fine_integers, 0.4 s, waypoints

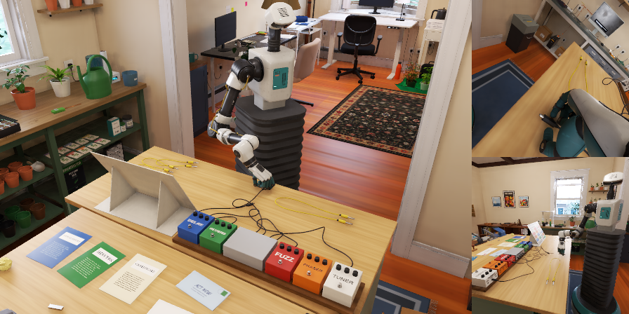R 370 -250 -1, 0 0 -100, 77 64 0, 10, tips 17 29 106, 18 65 108, 7 43 75, -10 40 67, -21 39 60. Base. Camera 1772 -1048 1051, -80 37 -48, 42 91 0
36998,-24986,-98,-13357,-28412,68,1001,1739,2909,10595,1757,6487,10821,654,4333,7454,-994,4032,6653,-2128,3926,6009,0,0,0

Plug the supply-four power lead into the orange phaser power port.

37096,-24946,-354,-13369,-28414,57,631,1739,3308,10695,1764,5954,10802,652,4343,7489,-994,4032,6661,-2113,3927,5940,-16,-12,0
